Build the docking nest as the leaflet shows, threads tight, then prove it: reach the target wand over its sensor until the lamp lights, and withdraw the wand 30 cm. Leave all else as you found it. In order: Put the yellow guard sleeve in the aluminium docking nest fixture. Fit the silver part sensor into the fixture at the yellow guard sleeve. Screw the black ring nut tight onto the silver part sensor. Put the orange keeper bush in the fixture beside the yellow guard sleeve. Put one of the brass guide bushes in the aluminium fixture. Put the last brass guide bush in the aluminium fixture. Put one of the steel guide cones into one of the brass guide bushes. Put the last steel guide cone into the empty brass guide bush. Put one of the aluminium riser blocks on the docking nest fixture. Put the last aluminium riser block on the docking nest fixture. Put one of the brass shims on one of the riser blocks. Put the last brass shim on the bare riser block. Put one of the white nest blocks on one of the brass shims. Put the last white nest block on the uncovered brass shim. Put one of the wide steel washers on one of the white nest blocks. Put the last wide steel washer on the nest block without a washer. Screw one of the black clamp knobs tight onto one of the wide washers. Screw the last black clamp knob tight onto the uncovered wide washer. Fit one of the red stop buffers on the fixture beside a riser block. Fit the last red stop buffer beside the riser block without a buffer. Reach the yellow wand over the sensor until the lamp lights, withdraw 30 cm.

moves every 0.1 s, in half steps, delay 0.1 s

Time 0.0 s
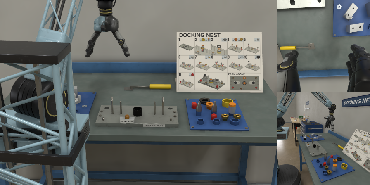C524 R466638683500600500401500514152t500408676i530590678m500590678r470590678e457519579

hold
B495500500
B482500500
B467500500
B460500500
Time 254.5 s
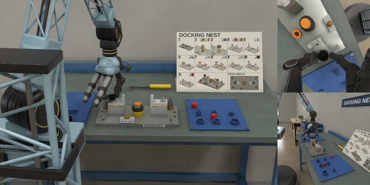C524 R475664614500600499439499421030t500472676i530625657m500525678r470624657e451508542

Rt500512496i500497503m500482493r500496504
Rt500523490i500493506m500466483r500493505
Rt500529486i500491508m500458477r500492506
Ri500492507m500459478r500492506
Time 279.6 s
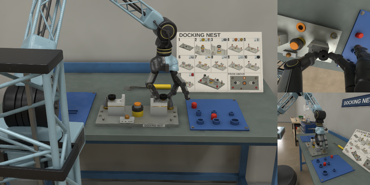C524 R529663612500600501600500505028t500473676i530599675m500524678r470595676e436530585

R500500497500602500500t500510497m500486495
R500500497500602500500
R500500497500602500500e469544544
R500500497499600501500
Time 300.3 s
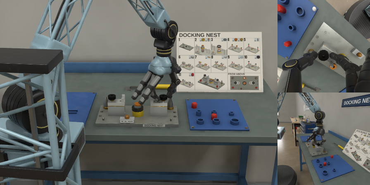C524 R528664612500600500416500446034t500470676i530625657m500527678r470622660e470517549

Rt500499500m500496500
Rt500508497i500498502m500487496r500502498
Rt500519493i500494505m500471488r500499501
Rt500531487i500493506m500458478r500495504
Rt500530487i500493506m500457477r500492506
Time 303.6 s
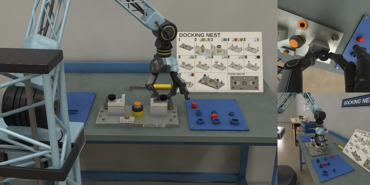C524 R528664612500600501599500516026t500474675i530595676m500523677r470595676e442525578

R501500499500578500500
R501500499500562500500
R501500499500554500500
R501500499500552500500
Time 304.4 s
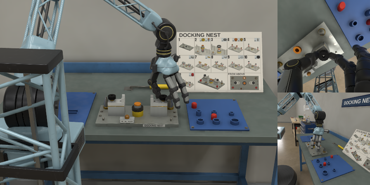C524 R528664612501600501572500431026t500474675i530595676m500523677r470595676e433533588

R501500499499538501500
R501500499499526501500
R501500499500520500500
R501500499500520500500
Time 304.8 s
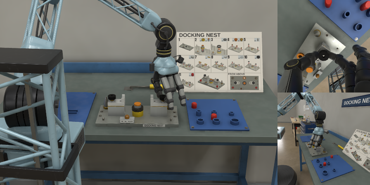C524 R528664612500600500552500414026t500474675i530595676m500523677r470595676e430536592

R500500497500520500500
R501500499500520500500
R501500499500522500500
R501500499500522500500
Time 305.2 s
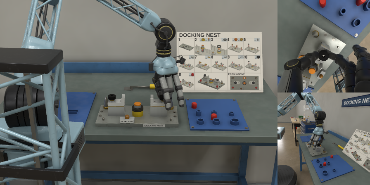C524 R528664612501600500541500409026t500474675i530595676m500523677r470595676e429537593

R501500499500522500500
R500500500500500500500
hold
hold
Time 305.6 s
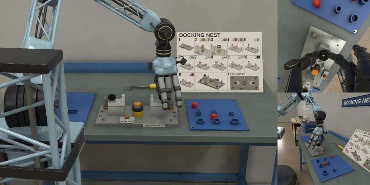C524 R528664612501600500534500406026t500474675i530595676m500524677r470595676e428538594

hold
hold
Rt500528488m500458479
Rt500514495m500478492
Rt500499500m500499500
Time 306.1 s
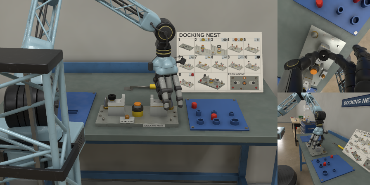C524 R528664612501600500536500407026t500474675i530595676m500523677r470595676e429538594

Rm500501500
hold
Rt500500499
Rt500499500m500501500
Rt500495500i500504498m500505500r500504498
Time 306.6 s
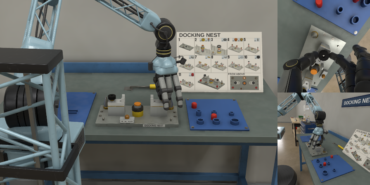C524 R528664612501600500536500407031t500472675i530595676m500526678r470595676e429538594

Rt500494500i500516491m500506500r500516491
Rt500494500i500517491r500517491
Rt500497500i500516490m500502500r500516490
R500490500i500515489r500515489
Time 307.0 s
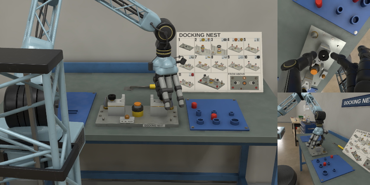C524 R528664612501600500535500406042t500466675i530610669m500531678r470610669e429538594

R500474500i500513489r500513489
R507458498500494500500t500503500m500497500
R515452498500486500500i500504496m500495499r500505496
R538462494500468500500t500513497i500497503m500480494r500497503
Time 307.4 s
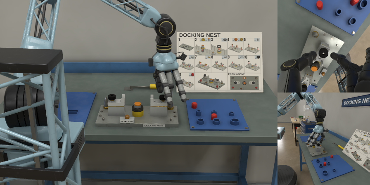C524 R529659612501600500538500407040t500467675i530623658m500530678r470623658e428536592

R564482488499446501500t500501500i500501499m500499500r500501500e562492488
R586506485499428501500t500504500i500501500m500495500r500499500e587504492
R596524486499420501500t500497502i500503498m500509504r500502498e600512493
R596532486501418501500m500505502e604516491
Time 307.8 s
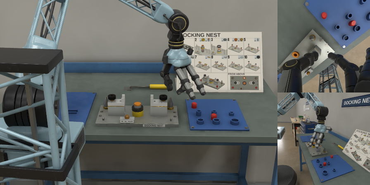C524 R542656610500600499571499429028t500472675i530624657m500523677r470623658e439534589

R597536484501418501500r500502499
R597542484501418499500
R595544483501420499500
R591544485501422499500
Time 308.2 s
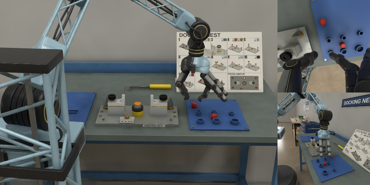C524 R562664607500600499598500479034t500470676i530623658m500527678r470625657e460539588

R590546486503424500500
R574540489501436499500e577534486
R556530491501452499500e555528490
R531518495501472499500
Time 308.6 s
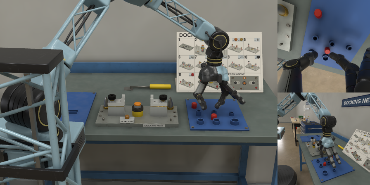C524 R579672604499600499596501528034t500470676i530623658m500528678r470625657e479545584

hold
R503502500501498499500
hold
hold
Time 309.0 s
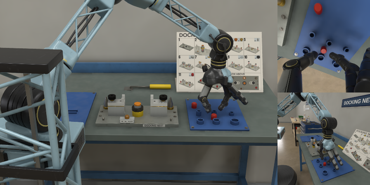C524 R581674604500600500593500536034t500470676i530623658m500528678r470625657e483548583

R500516500
R500532500
R500542500
R500536500
